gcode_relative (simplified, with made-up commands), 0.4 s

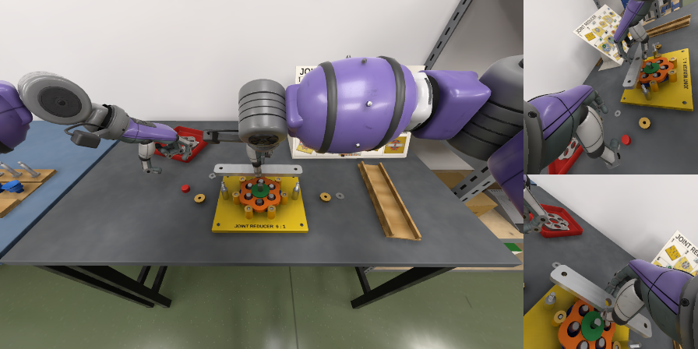R 518 8 109, 1 -1 -100, 100 -2 1, 28, tips 15 24 124, 24 67 126, 6 67 125, -10 42 56. L 514 227 116, 0 1 -100, -70 71 0, 35, tips 15 -13 111, 15 -81 112, 6 -43 74, -10 -40 66. Base. Head 0 45. Camera 182 0 416, 71 0 -71, 0 -100 0

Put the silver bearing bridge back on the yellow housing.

T1 G91 G1 X-22.8 Y-2.7 Z-4.3 A0.0 B0.0 C0.0 S13.5
T2 G91 G1 X0.0 Y0.0 Z0.0 A0.0 B0.0 C0.0 S34.8
